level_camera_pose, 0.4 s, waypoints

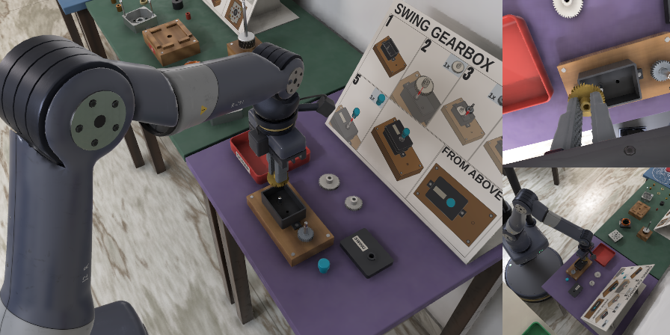R 5 645 558, 0 100 0, 49 0 -87, 13. Camera 1564, -5 75 66, 100 7 0
R501661390500600500549500413013

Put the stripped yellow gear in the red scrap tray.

R499667420500600500549500413000
